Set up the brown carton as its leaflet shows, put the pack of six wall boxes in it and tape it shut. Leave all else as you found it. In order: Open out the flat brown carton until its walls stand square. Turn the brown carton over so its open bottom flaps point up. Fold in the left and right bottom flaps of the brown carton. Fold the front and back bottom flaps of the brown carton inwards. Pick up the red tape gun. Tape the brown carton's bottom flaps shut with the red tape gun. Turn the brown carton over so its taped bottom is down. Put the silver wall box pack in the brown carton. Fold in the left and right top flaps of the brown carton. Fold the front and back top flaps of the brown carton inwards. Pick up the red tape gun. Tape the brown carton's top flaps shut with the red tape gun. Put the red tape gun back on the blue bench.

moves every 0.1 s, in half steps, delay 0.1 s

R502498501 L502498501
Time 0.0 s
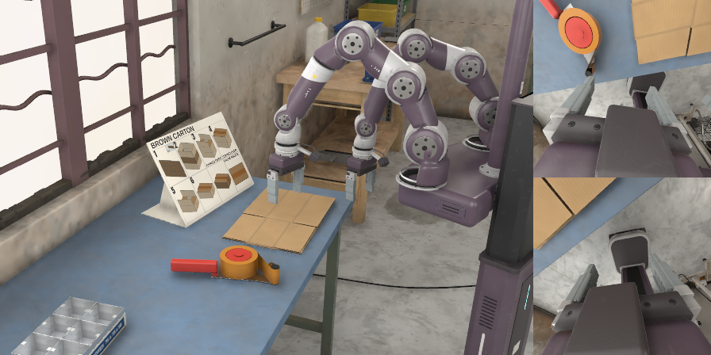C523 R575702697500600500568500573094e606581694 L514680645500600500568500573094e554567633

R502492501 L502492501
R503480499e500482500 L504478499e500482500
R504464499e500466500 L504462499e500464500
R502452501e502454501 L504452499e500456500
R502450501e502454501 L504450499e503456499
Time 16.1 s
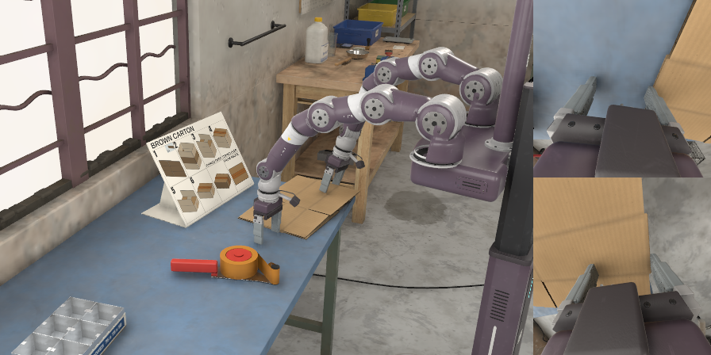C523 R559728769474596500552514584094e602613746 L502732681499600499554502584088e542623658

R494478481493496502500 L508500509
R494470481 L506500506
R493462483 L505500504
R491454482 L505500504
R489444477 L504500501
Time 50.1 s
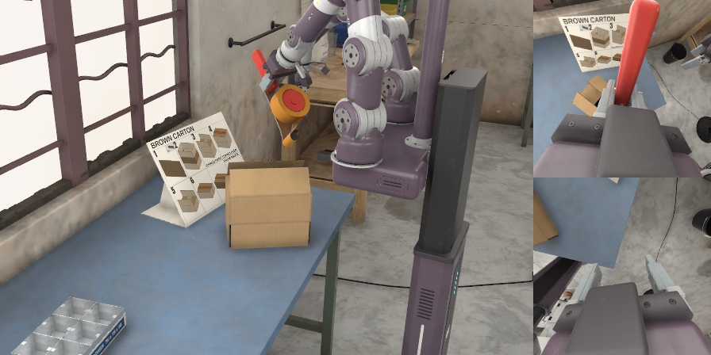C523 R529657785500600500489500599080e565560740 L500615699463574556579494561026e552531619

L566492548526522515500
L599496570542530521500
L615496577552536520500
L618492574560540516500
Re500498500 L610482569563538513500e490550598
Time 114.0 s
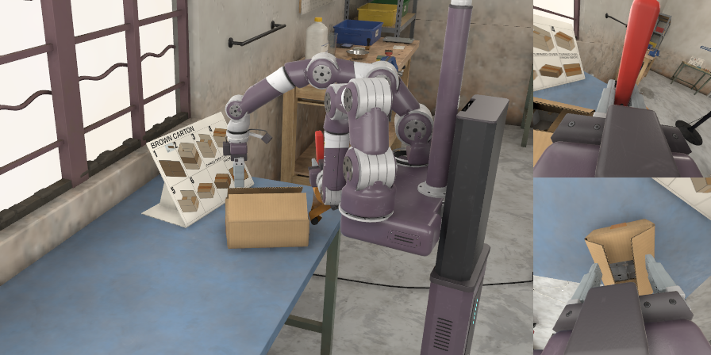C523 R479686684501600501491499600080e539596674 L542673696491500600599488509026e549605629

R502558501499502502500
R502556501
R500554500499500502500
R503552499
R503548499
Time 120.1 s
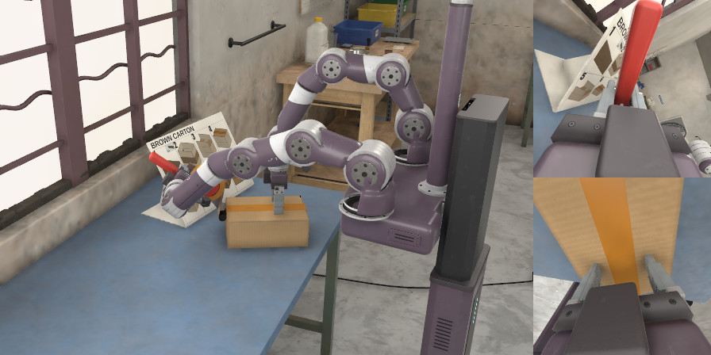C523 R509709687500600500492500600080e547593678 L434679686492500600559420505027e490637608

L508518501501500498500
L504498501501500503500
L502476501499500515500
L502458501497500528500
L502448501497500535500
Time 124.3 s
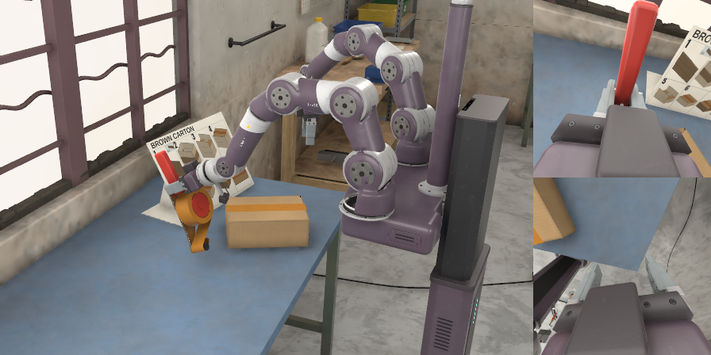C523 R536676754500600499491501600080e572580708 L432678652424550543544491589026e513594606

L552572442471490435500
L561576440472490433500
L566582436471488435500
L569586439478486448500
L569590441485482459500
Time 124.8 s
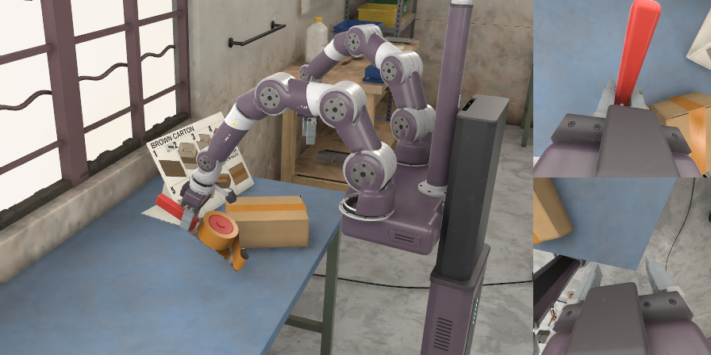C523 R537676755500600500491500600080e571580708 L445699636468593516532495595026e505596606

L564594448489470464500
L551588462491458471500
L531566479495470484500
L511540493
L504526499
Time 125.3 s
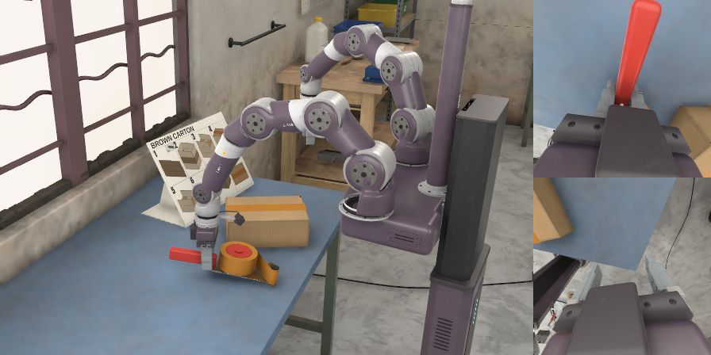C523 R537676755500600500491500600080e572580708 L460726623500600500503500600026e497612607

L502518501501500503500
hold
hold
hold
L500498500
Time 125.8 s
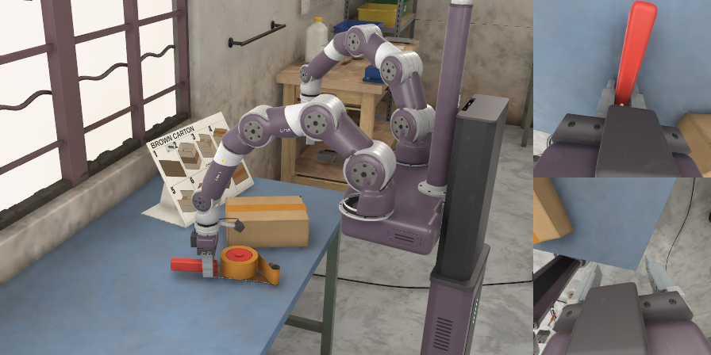C523 R537676755500600500491500600080e571580708 L461731623501600500503500600026e497616608

hold
R499498497
hold
hold
hold
L500500500501500503536
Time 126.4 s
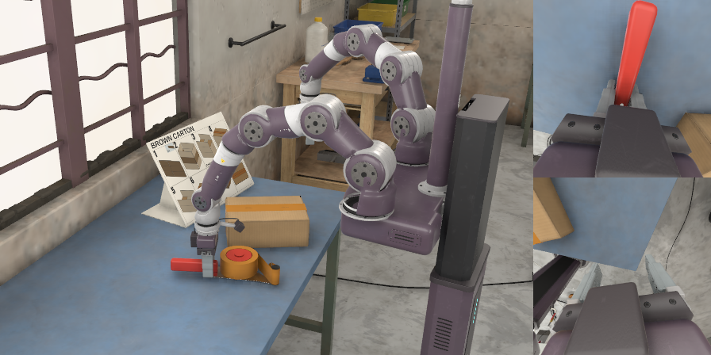C523 R536676755500600500491500600080e571580708 L461731623501600500503500600026e496616608

hold
hold
hold
L503484499
L503458499
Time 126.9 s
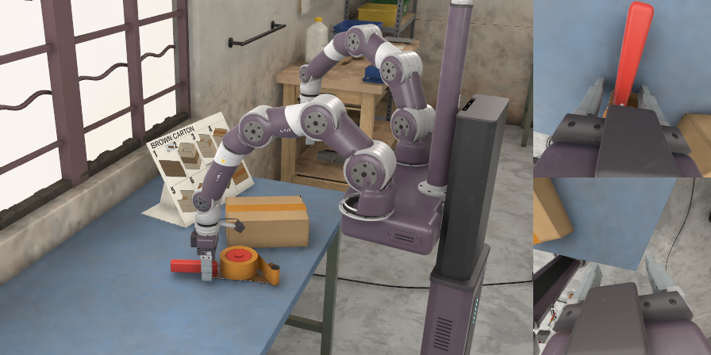C523 R536676755500600500491500600080e571581708 L461731623500600500503500600062e497616608

L503434499
L503418499
L503410499
L501408498
L501406498
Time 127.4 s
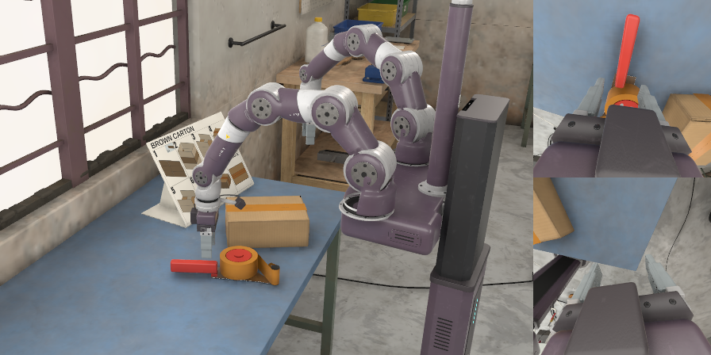C523 R536676755500600500491500600080e571581708 L461710623499600500503500600062e501601606

L501408498
L501430498
L503468499
L501492498
hold
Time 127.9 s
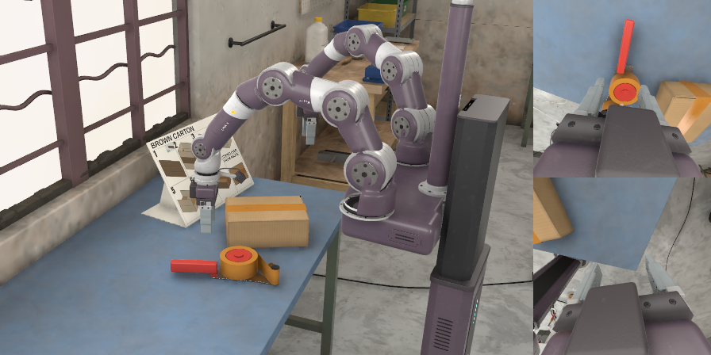C523 R536676755500600500491500600080e571581708 L461694623500600500503500600062e507588603

hold
hold
hold
L501500498
hold
hold
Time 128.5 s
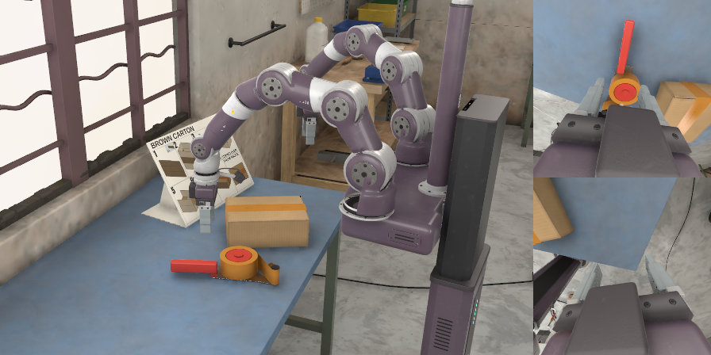C523 R536676755500600500491500600080e571581708 L461694623500600500503500600062e507588603

hold
hold
hold
hold
hold
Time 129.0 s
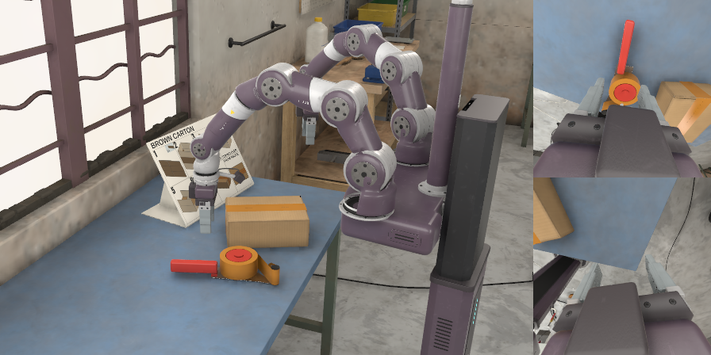C523 R536676755500600500491500600080e571581708 L460694623500600500503500600062e507588603

hold
hold
hold
hold
hold
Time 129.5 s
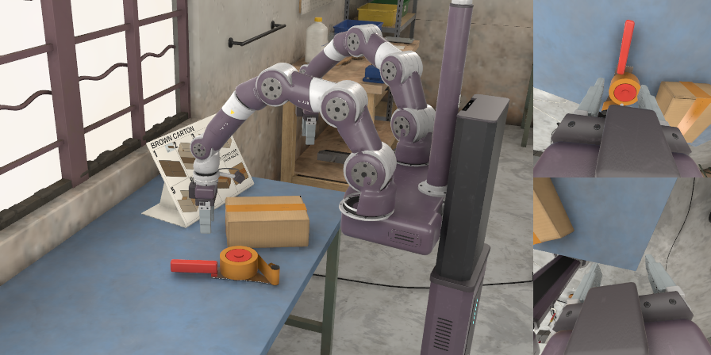C523 R536676755500600500491500600080e571581708 L460694623500600500503500600062e507588603

done
